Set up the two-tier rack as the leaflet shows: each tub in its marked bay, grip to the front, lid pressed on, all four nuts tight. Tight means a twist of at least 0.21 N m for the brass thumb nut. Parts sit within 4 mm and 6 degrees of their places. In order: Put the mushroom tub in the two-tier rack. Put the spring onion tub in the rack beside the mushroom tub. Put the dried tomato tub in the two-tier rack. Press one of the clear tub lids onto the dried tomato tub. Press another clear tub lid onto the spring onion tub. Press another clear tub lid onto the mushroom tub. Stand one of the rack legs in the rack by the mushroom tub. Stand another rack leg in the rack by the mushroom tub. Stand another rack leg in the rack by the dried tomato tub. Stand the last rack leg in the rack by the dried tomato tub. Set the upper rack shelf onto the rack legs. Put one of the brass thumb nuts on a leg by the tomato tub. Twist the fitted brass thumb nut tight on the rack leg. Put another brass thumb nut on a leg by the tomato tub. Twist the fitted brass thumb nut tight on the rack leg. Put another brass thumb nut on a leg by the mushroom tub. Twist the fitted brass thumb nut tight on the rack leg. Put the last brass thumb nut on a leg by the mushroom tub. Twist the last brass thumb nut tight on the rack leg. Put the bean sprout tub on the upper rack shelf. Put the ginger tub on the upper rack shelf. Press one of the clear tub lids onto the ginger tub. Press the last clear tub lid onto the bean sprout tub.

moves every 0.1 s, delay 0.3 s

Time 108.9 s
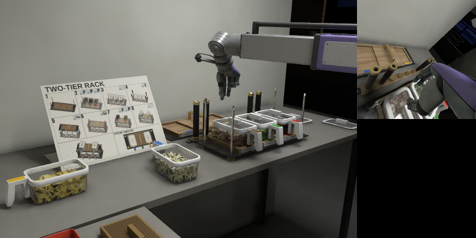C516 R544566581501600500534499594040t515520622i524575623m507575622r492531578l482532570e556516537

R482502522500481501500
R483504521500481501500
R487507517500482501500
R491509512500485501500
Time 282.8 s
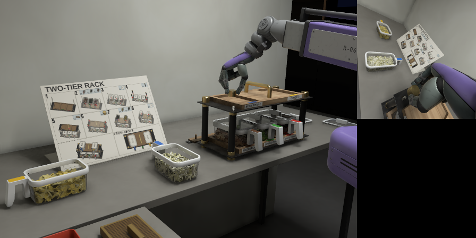C516 R548555539500600500406500533021t514529622i524564623m506565623r492528564l483531556e586508511

hold
hold
hold
R503506501
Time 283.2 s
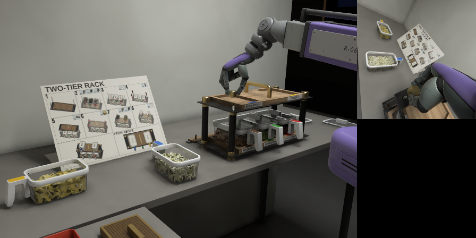C516 R547555539500600500406500533021t514529622i524564623m506565623r492528564l483531556e586508512

R504514502499500501500
R504517502
R503515501
R502511500
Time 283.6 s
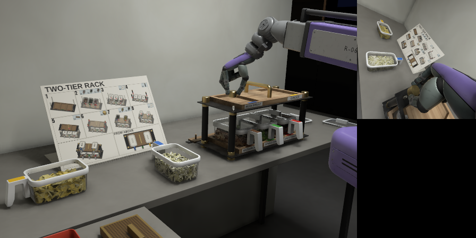C516 R548557540500600499406500533021t514529622i524564623m506565623r492528564l483531556e587510512

R502507500
R502505500
R501505499
R501507499
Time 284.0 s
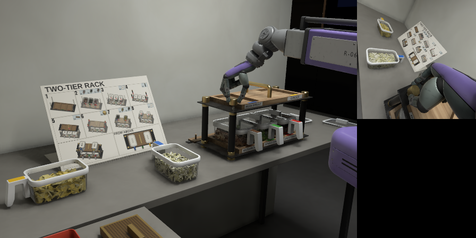C516 R548563540499600499406500533021t514529622i524564623m506565623r492528564l483531556e587515513

R501506500
R501503500500504500500
R501501500500510500500
R501501500500521500500
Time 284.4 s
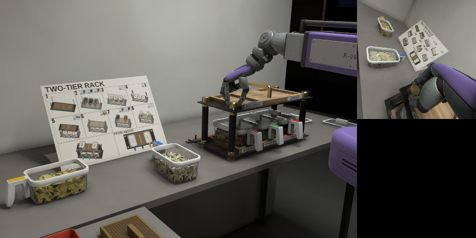C516 R548566540499600498406500533021t514528622i524564623m506565623r492528564l483531556e587517513

R501501501501529500500
R501501501501522500500
hold
hold
